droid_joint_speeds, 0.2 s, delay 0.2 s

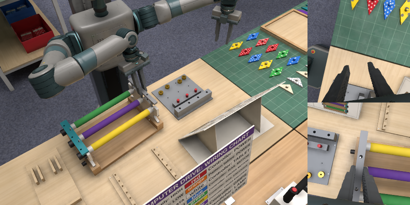R joints 112 20 -84 122 -80 91 95, 467 -7 1035, 24 4 -97, 16 -99 0, 17. L joints 122 83 -89 117 110 -116 -21, 397 499 1059, 0 0 -100, 87 50 0, 45. Torso joints 600. Base. Camera 1224 -318 1902, -58 28 -76, 49 87 -6

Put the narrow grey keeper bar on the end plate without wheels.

[-0.02, 0.01, -0.01, 0.02, -0.03, -0.01, 0.01, 1.00, 0.00, 0.00, 0.00, 0.00, 0.00, 0.00, 0.00, 0.65, 0.000, 0.000, 0.000, 0.00]
